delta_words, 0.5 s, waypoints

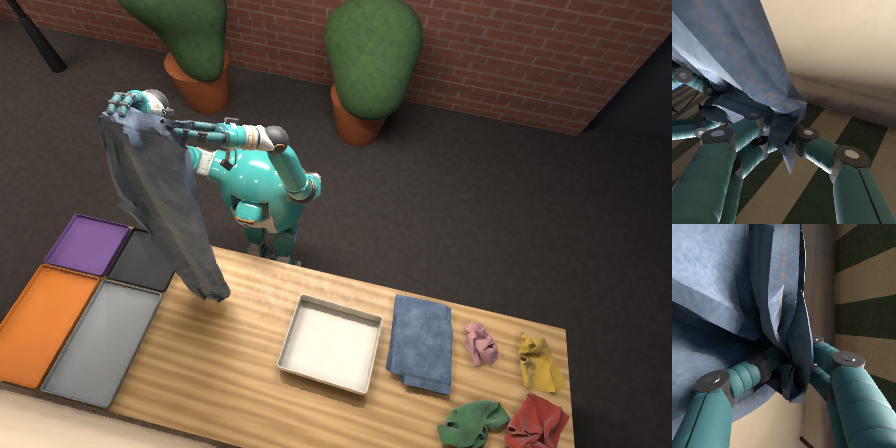R -444 618 595, 8 -59 -81, 14 -79 59, 1, tips 0 -9 143, 12 10 148, -12 10 149. L -309 618 560, -81 -47 -35, 56 -47 -68, 0, tips 0 7 144, 12 -8 146, -12 -4 146. Base. Camera 2483, 5 87 48, 100 -5 0

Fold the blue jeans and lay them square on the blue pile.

R right 2 up 2 away 5 tipaway 0 close 1t500522489i500477487m500475487 L right 3 up 1 away 4 tipaway 0t500478487i500518491m500519490 B371518499
